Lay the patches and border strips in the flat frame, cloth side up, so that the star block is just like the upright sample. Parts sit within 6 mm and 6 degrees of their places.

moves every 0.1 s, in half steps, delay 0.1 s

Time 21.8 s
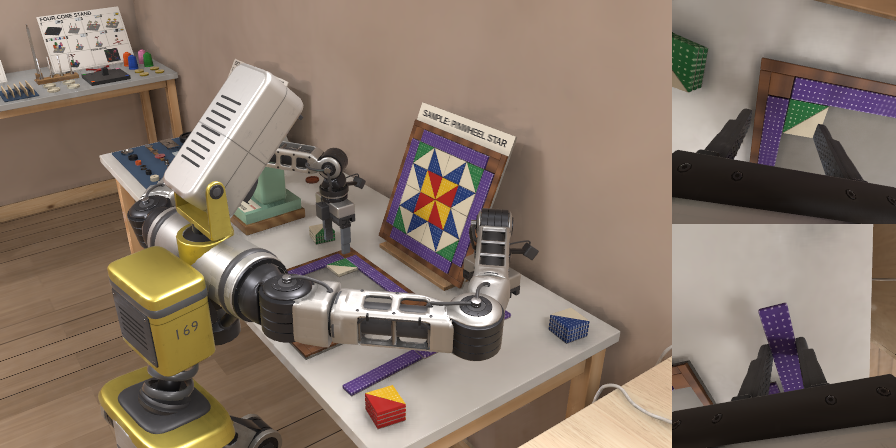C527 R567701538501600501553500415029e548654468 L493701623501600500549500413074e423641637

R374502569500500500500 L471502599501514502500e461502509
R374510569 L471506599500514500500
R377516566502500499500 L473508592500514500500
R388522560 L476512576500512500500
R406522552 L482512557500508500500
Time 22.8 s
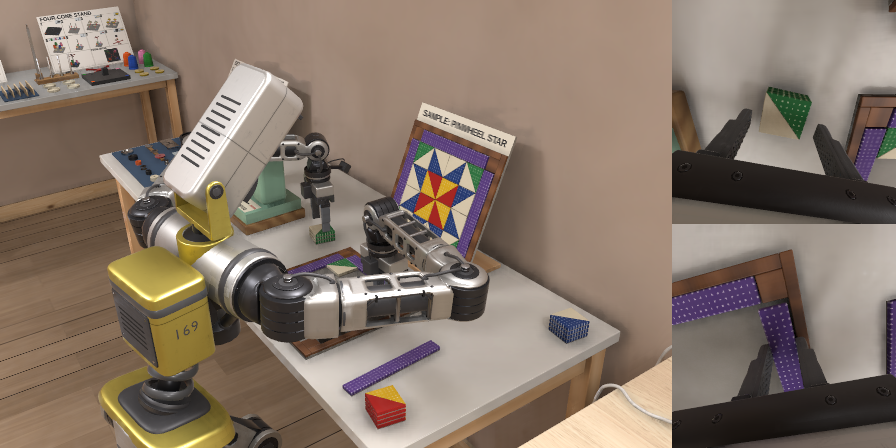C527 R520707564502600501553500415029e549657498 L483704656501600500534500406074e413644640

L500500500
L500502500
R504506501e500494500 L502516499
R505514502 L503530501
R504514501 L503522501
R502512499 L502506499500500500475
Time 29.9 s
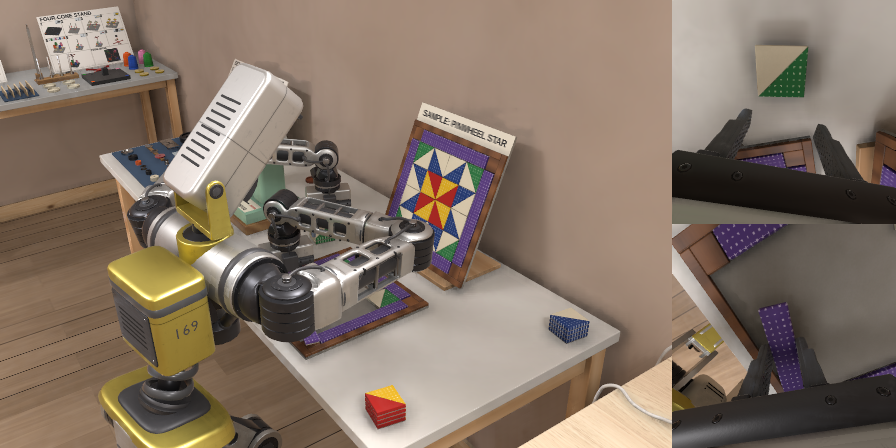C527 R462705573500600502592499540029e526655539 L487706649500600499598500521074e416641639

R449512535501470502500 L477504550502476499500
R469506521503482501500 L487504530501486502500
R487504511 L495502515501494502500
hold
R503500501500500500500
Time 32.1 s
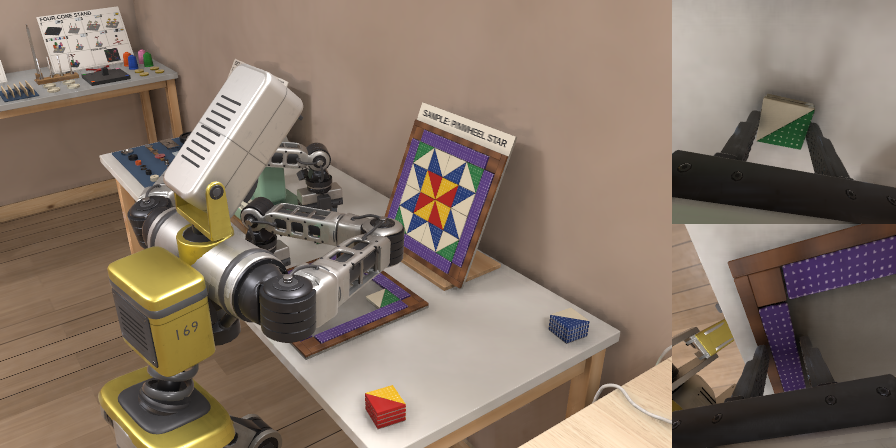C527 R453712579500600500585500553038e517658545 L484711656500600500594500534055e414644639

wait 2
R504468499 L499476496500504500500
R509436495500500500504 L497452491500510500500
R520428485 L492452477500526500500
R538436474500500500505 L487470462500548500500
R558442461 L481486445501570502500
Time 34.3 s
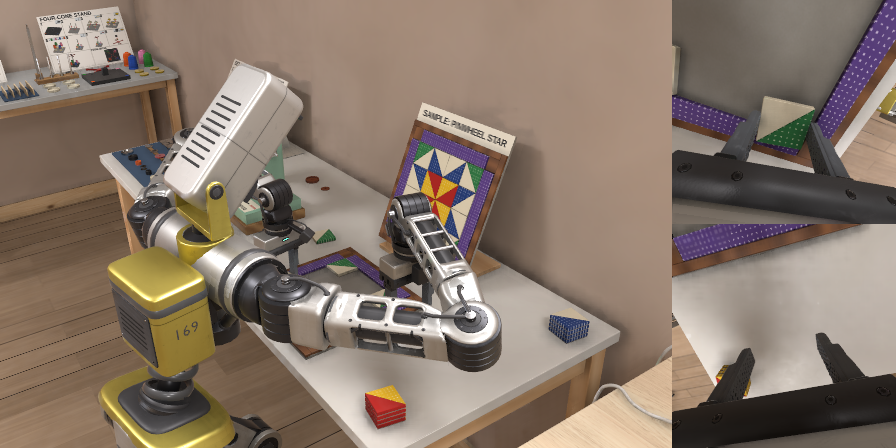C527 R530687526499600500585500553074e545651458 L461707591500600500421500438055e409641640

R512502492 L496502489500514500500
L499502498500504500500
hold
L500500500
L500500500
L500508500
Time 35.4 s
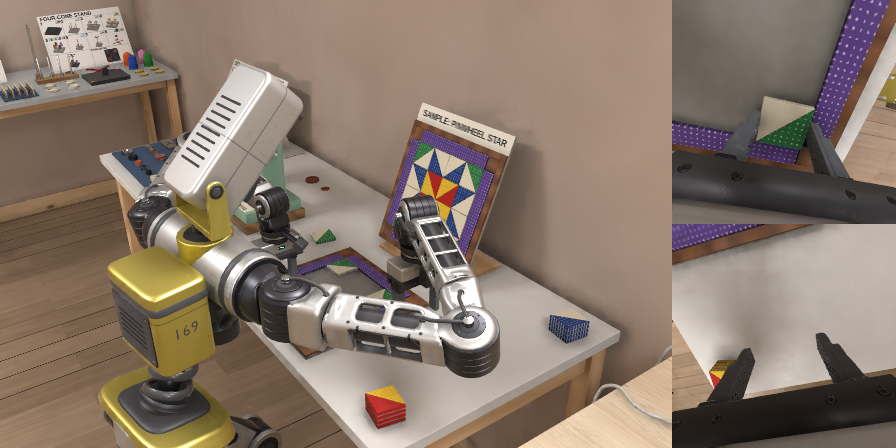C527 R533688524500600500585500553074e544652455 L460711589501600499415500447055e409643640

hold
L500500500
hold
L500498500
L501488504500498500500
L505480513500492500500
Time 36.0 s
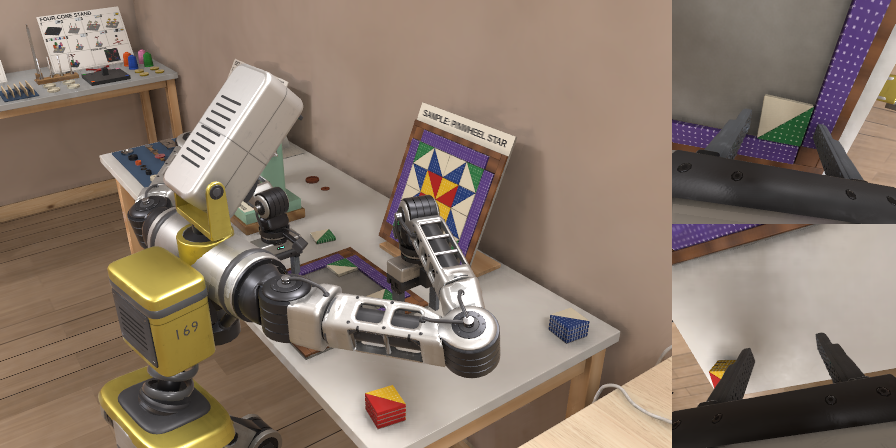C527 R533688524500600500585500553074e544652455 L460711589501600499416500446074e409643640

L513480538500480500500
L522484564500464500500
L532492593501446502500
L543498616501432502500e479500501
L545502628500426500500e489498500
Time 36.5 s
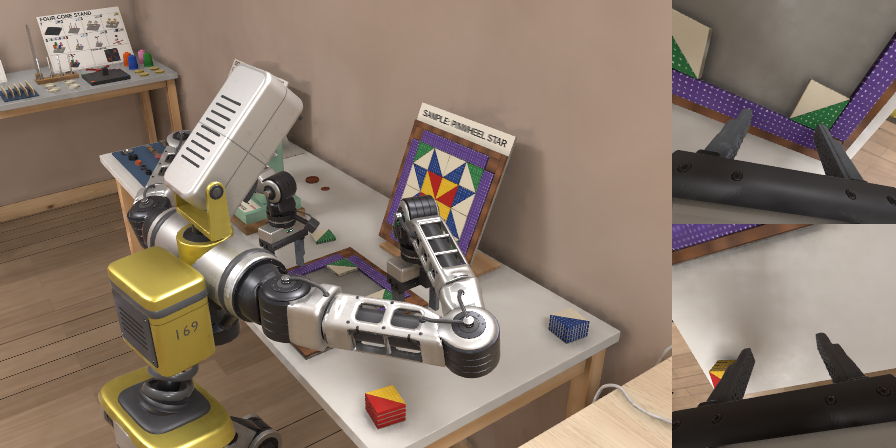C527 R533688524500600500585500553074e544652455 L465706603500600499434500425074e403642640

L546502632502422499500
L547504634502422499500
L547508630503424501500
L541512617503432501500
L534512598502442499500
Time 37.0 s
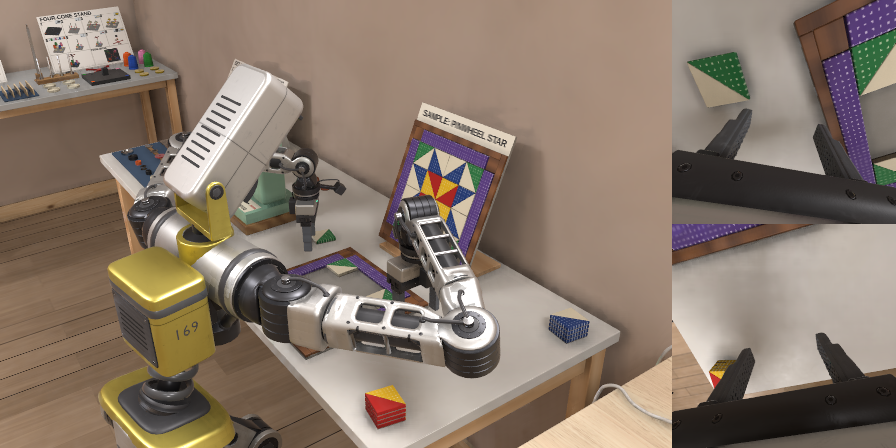C527 R533688524500600500585500553074e544652455 L479708643499600499507499400074e408644640

L526508569502460499500
L517506543502476499500
L508504518
L504502505502498499500
hold
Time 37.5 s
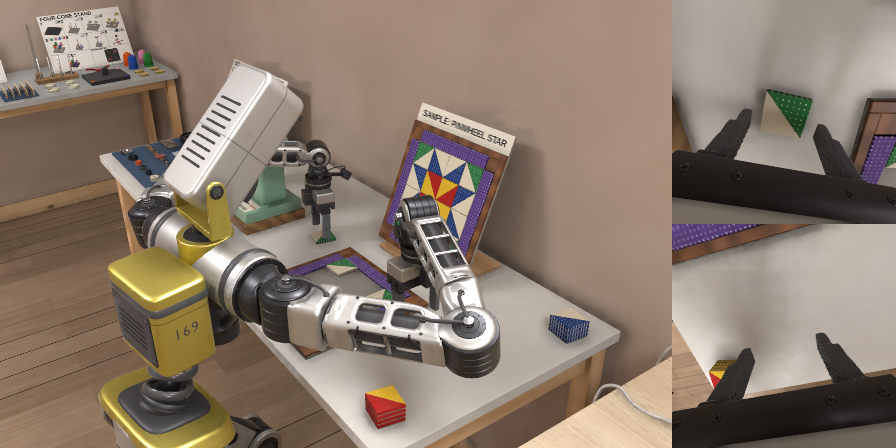C527 R533688524500600500585500553074e544652455 L483709656500600499534500406074e414646640

L500500500
L500502500
L502516499
L503528501
L503522501500498500500
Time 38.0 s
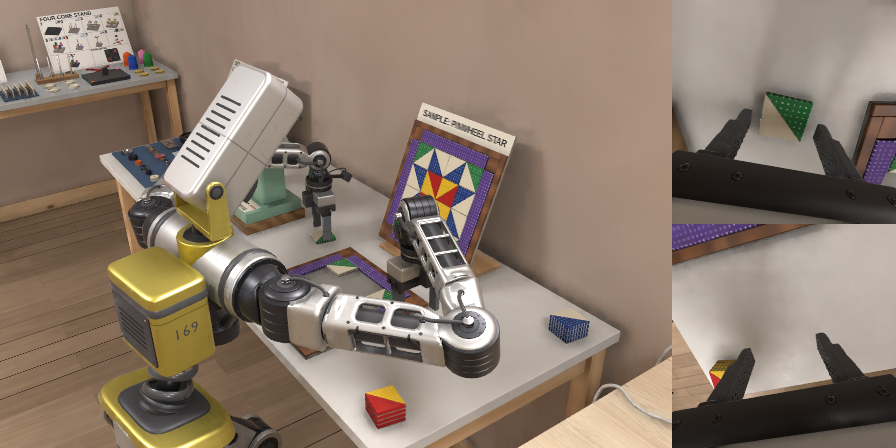C527 R533688524500600500585500553074e544652455 L484712656500600500534500406074e414647640

L502508499
hold
hold
L500500500500500500475
hold
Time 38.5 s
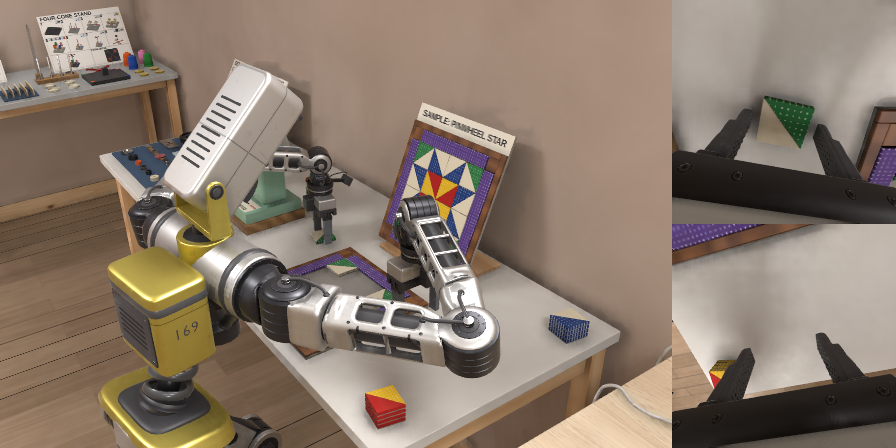C527 R533688524500600500585500553074e544652455 L484714656500600500534500406063e415648640

hold
hold
hold
L500500500500500500493
L500500500500500500504
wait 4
L501472496500502500500
L499444485500506500500e493468498
L499442460500516500500
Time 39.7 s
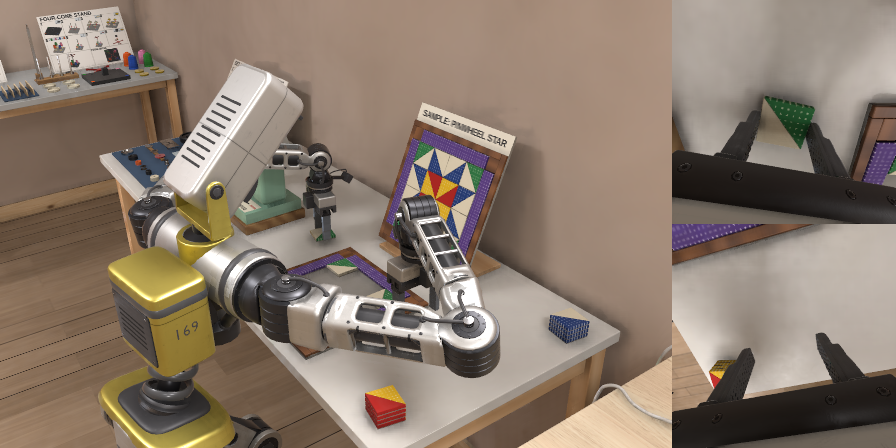C527 R533688524500600500585500553074e544652455 L484709656500600500533500406055e414647640

L500460432500526500500
L499478401500538500500
L497492376500546500500
L499500363498550501500
L499500358498554501500
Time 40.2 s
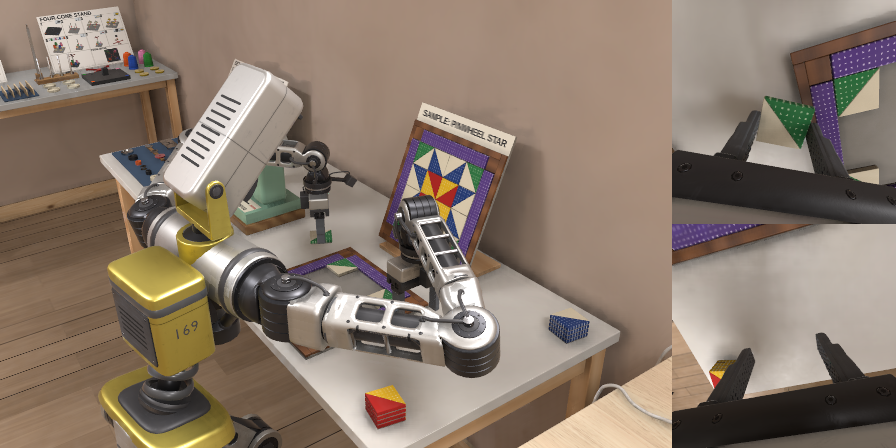C527 R533688524500600500585500553074e544651455 L484702630500600501501501400055e412641639

L499502358498554501500e539490491
L499502358498554501500e554488485
L501506356498554501500e571490478
L501510356498554501500e582494469
L499516356498554501500e592500460
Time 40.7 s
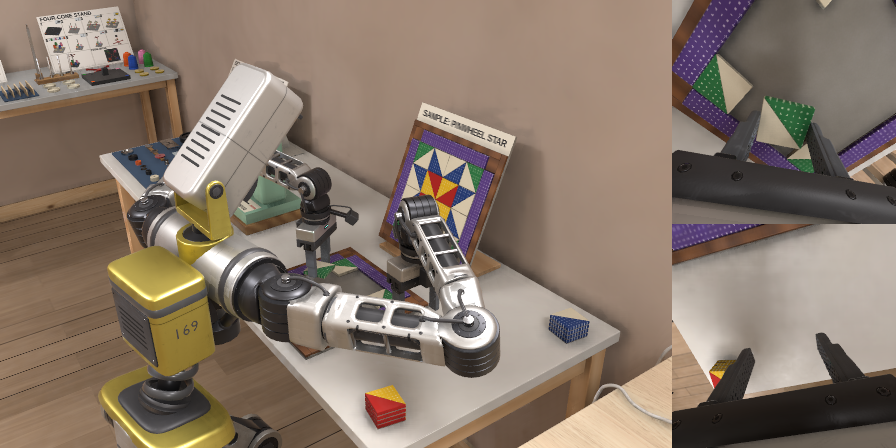C527 R533688524500600500585500553074e544651455 L483703591500600501451501413055e425638636

L498520361498552501500e597504449
L499518375499546498500
L501516394499540498500
L500512426498528501500
L499508456498516501500
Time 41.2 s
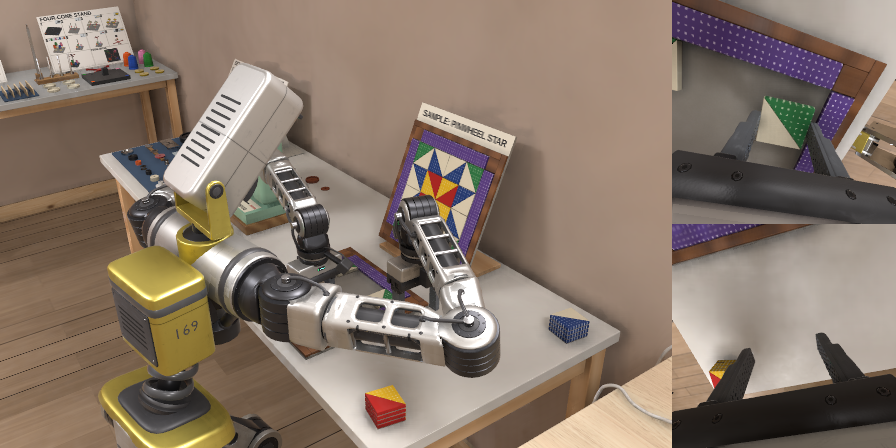C527 R533688524500600500585500553074e544651455 L483708556500600501417500444055e452639619

L500504481498508501500
hold
hold
L500508500499500498500
L500514500
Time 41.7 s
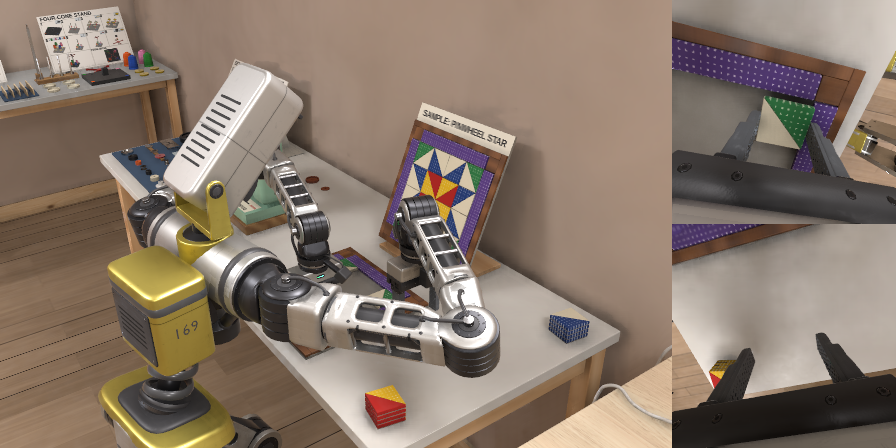C527 R533688524500600500585500553074e544651455 L483708553500600500415500447055e453640618

L499514498
L501508496500498500500
hold
L499502498500500500519
hold
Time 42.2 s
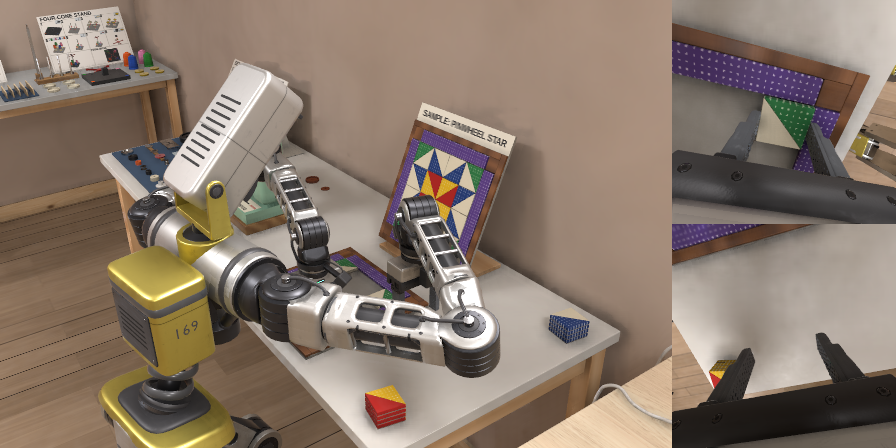C527 R533688524500600500585500553074e544651455 L483711553501600500416500446055e454641618

hold
hold
hold
hold
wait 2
L499458504
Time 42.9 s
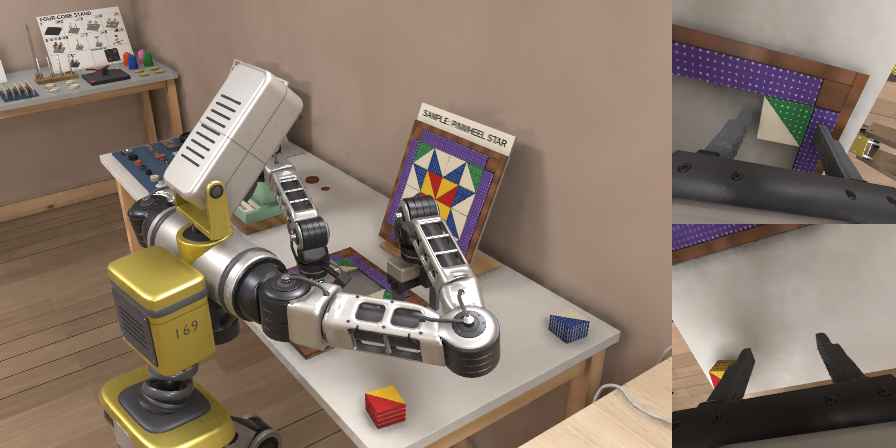C527 R533688524500600500585500553074e544651455 L483711553501600499416500446074e454641618

L496416512
L492410530
L487422553
L480434581
L474448602
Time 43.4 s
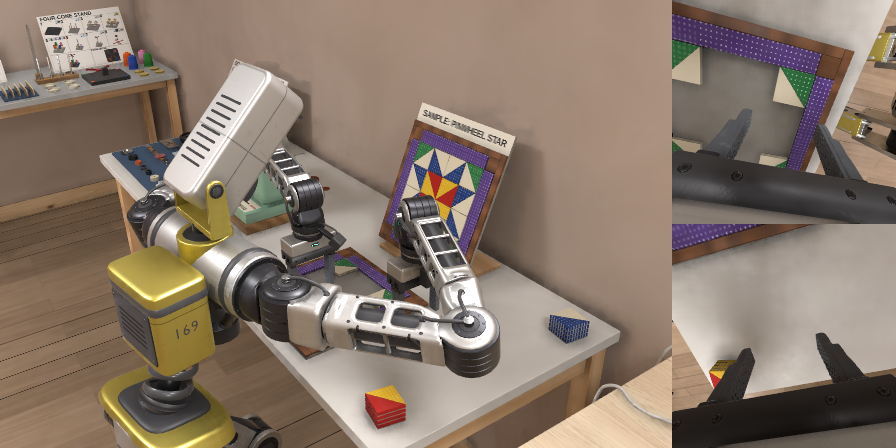C527 R533688524500600500585500553074e544651455 L481691562501600499416500446074e446633623

L471468616
L469484625e390514549
L468498626e390518538
L468508621503500501500
L473512605
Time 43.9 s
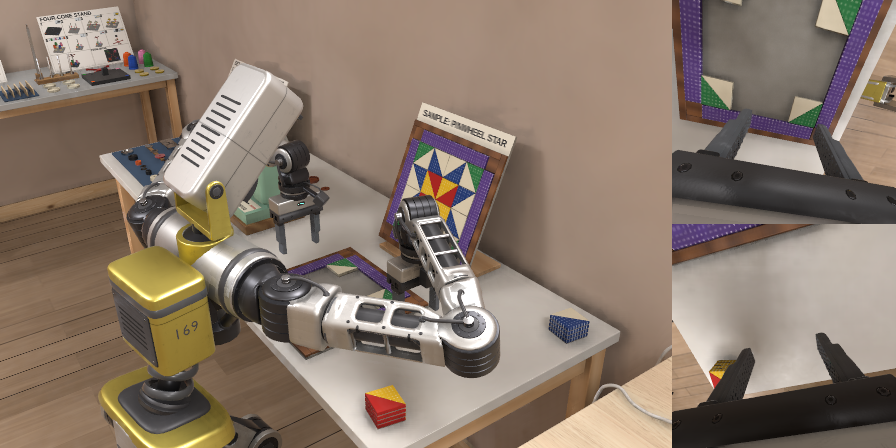C527 R533688524500600500585500553074e544651455 L471685598501600499416500446074e411636638

L479514586
L484512558
L491506535
L497502516
L499502504
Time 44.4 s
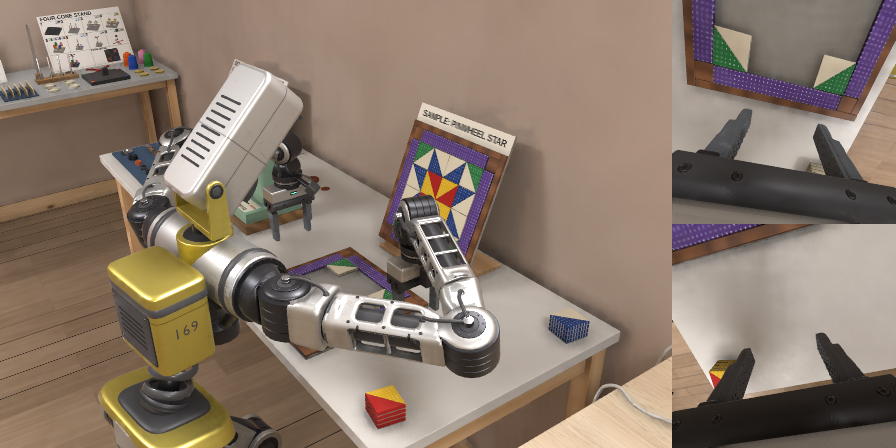C527 R533688524500600500585500553074e544651455 L468687612501600500416500446074e401640640

hold
L500500500
hold
B498500508
B496500522
L498500501 B494500538
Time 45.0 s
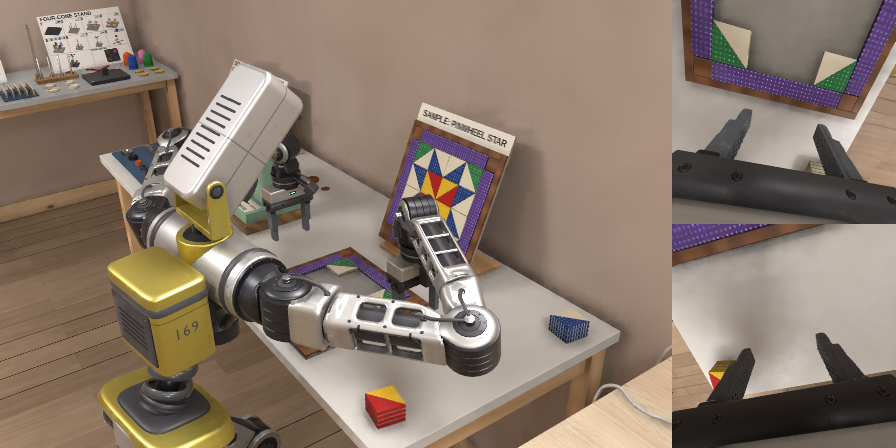C527 R532688525500600500584500555074e545651456 L466688612500600500417500445074e400640640

R499500503 B492500550
L498500501 B491499560
B490499566
B489499569
B489500568
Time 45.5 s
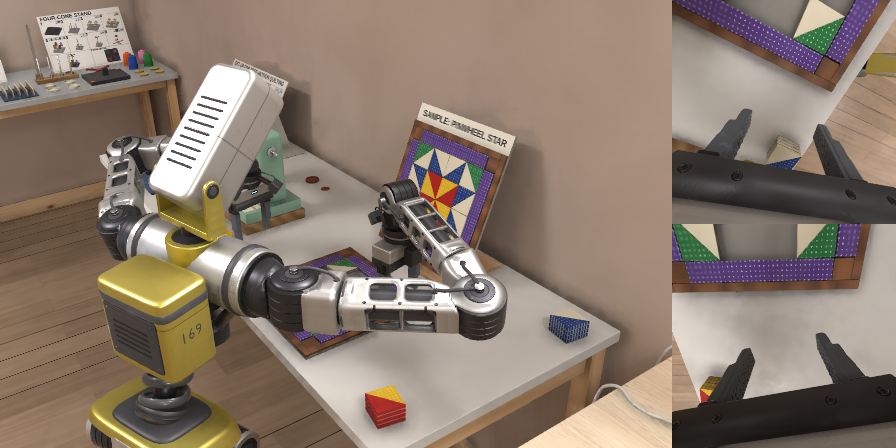C527 R525688544500600500570500572074e551651477 L441688615500600500430500428074e373640628

B490500563
B492499553
B494499542
B496500528
B498500513
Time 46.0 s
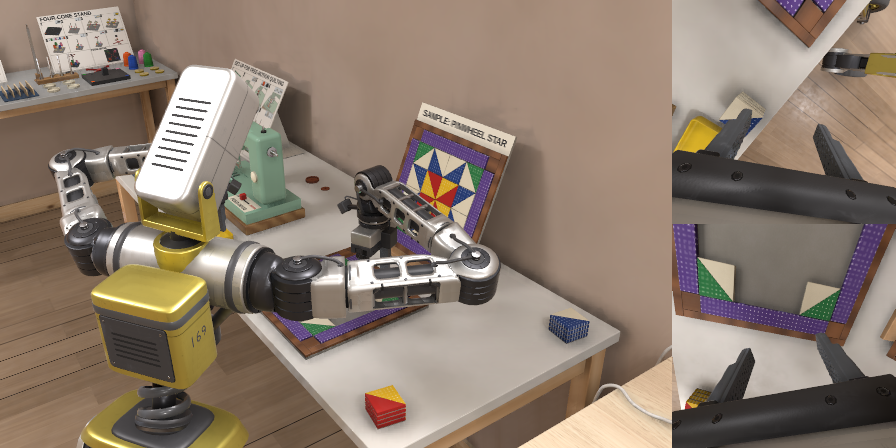C527 R514688560500600500554500584074e554651502 L417688611500600500447501415074e346640609

R502500499 L502500499
hold
hold
hold
hold
R514500497500502500500
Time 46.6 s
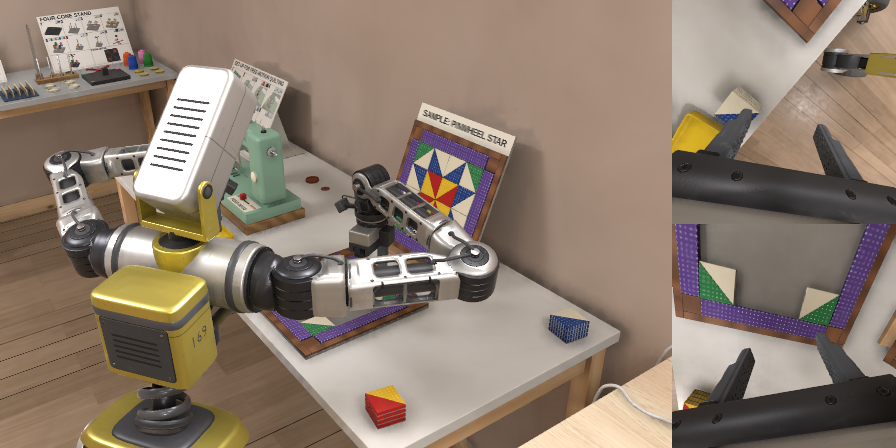C527 R513688561500600500553500585074e554651504 L416688611500600500448500415074e344640607

R530500494500506500500
R556500489500510500500
R584500486500514500500
R608500481500516500500
R622500479500520500500
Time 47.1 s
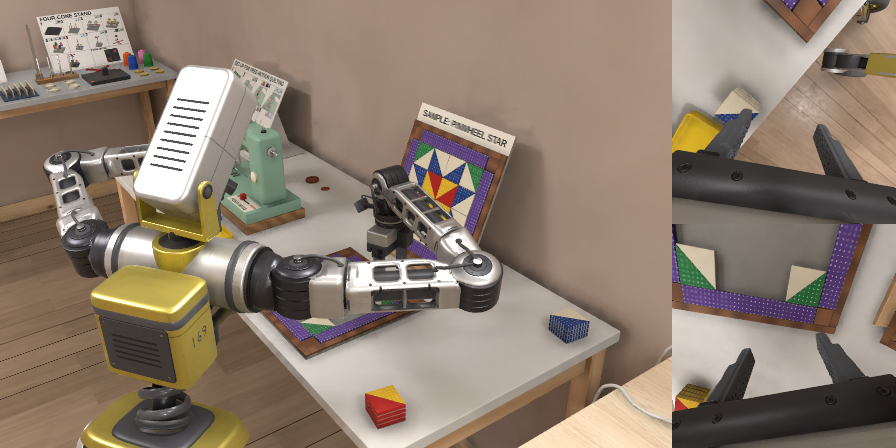C527 R528688558500600500560500580074e554652491 L416688611500600500448500415074e344640607

R627500477500522500500
R631500475499522498500
R631502475499522498500
R630504478499522498500
R630512478499522498500
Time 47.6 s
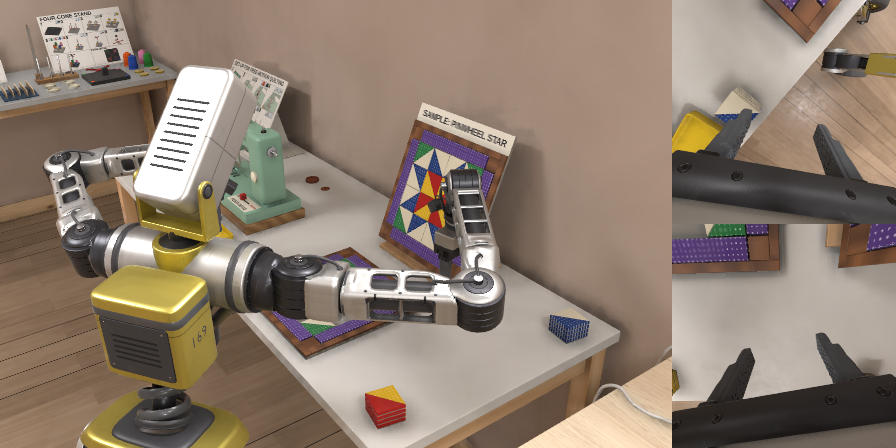C527 R561688552499600500574501567074e552652483 L416688611500600500448500415074e344640607

R630524478499520498500
R630536478501520497500
R628544479501522497500
R614546481499520498500e508502552
R595540486499516498500e506500559
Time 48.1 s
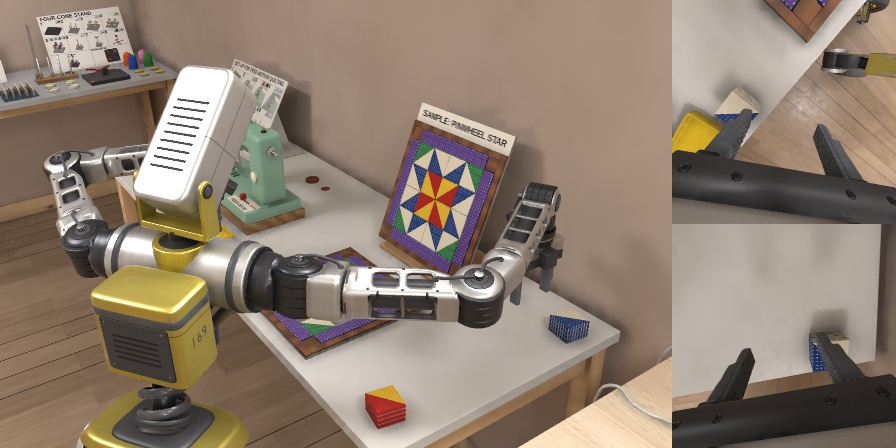C527 R600697545499600500587501549074e554654493 L416688611500600500448501415074e344640607

R565526492501510497500e503502550
R539516497501506497500e499504534
R519508500e501498516
hold
hold
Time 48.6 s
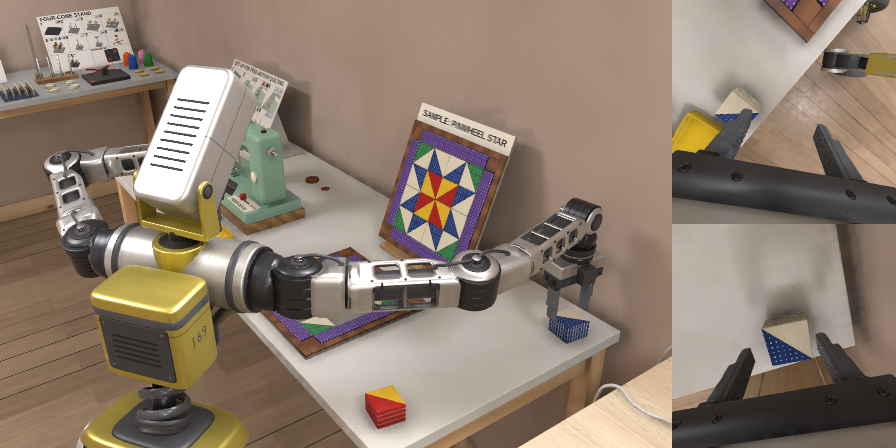C527 R612702542499600500590500543074e554654501 L416688611500600500448501415074e344640607

hold
R506510500500502500500
R509518497
R506520498498502501500
R502516499
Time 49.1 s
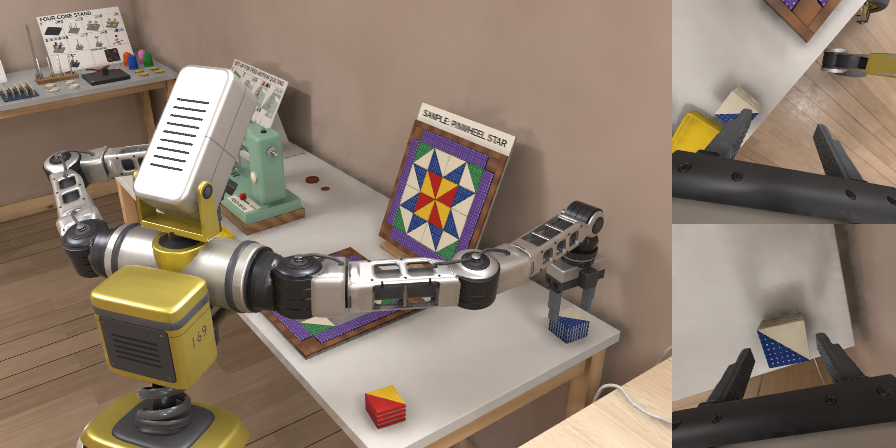C527 R614704542500600500591500542074e554654502 L416688611500600500448500415074e344640607

R501510502
R500504500
hold
R500500500
R500500500502500499475
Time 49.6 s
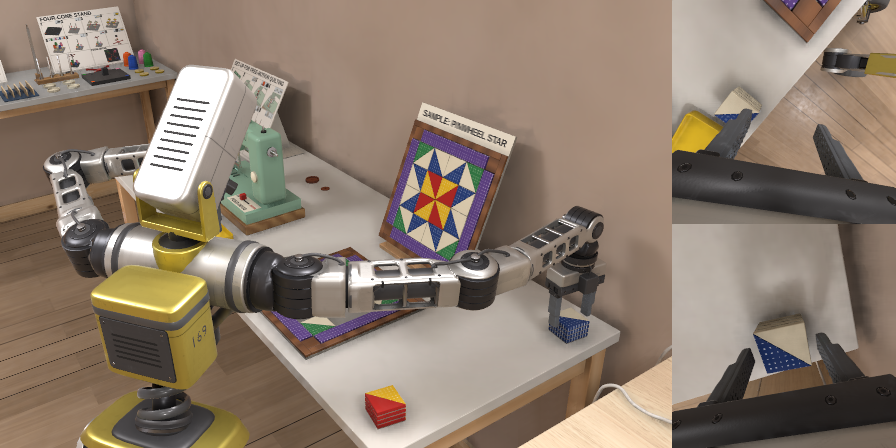C527 R614706542500600500591501541074e554655503 L416688611500600500448500415074e344640607

hold
hold
hold
hold
hold
R496488501498502501500
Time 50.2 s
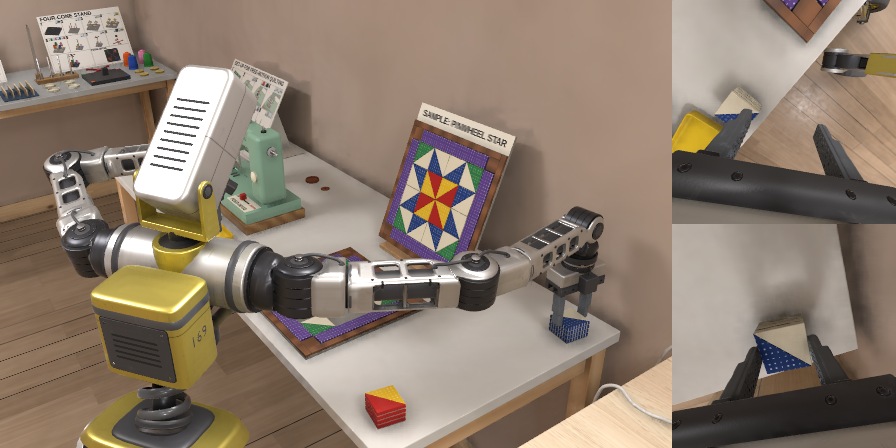C527 R614706542500600500591500541055e554655502 L416688611500600500448500415074e344640607

R486478503500506500500
R460478507499514498500
R434484510500522500500
R408492515500532500500
R390498517501538502500
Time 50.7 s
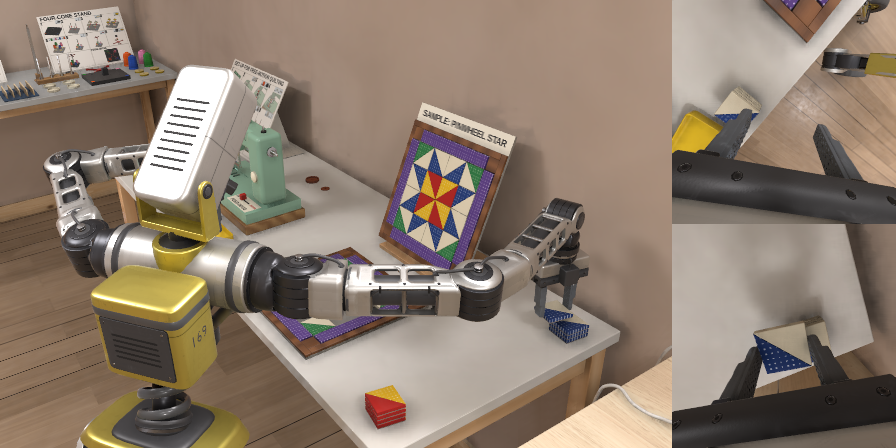C527 R600702545501600500597499525055e553654490 L416688611500600500448500415074e344640607

R373500519501544502500
R364500522501548502500
R360500523501550502500
R357502522501550502500
R355502523501550502500
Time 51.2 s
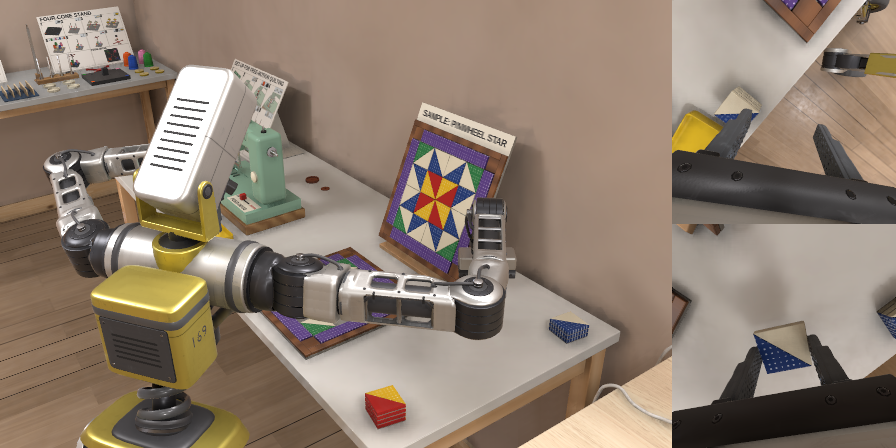C527 R567702550501600500599499486055e551653480 L416688611500600500448500415074e344640607

R355504523501550502500
R358508524499550503500
R358512524501550502500
R356516525501550502500e512508576
R356518525501548502500e508514595
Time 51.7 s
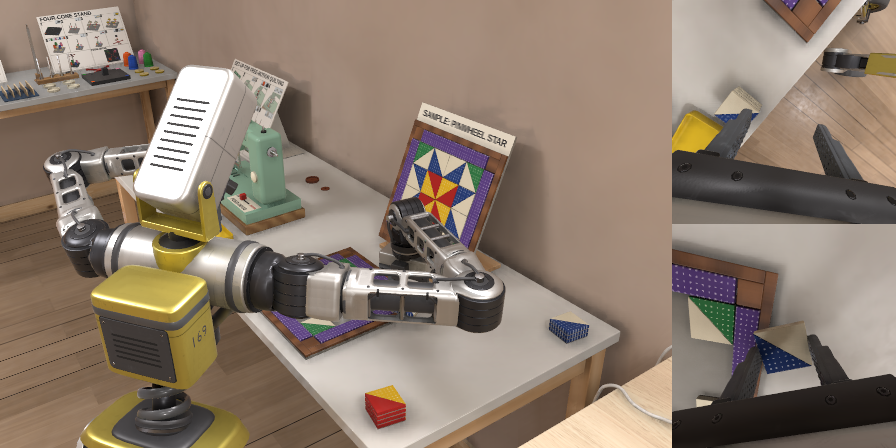C527 R527704556501600500581499442055e553655487 L416688611500600500448500415074e344640607

R368516523501544502500e502518603
R386516519501540502500
R416510514501530502500
R444506509501520502500
R472504505
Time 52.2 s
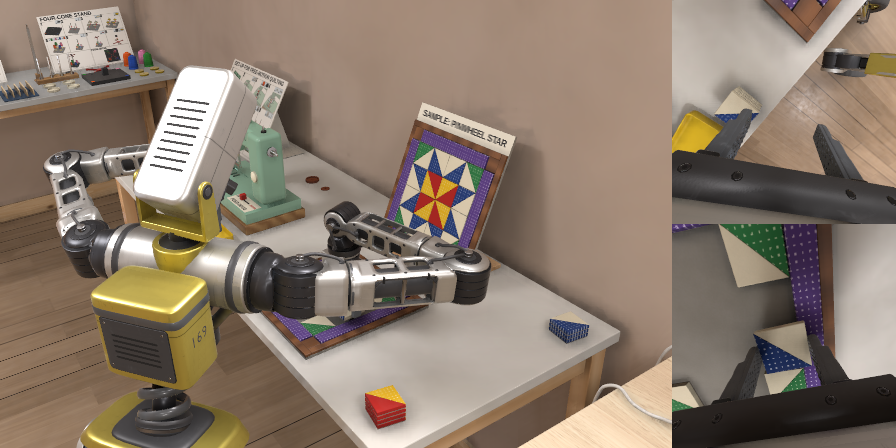C527 R496708561500600500555500416055e552660515 L416688611500600500448500415074e344640607

R491502503500504500500
hold
hold
R500508500
R500514500
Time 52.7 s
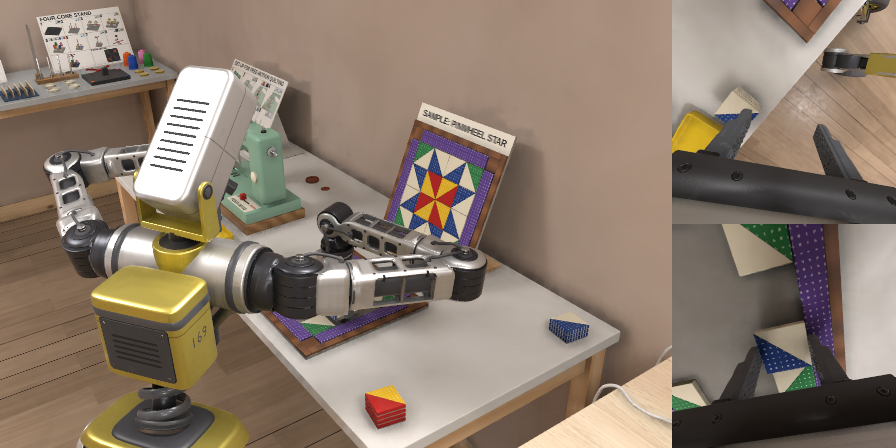C527 R495709561500600500553500415055e551661517 L416688611500600500448500415074e344640607

R499514498
R499508496
R499504496
R499502498500498500519
hold
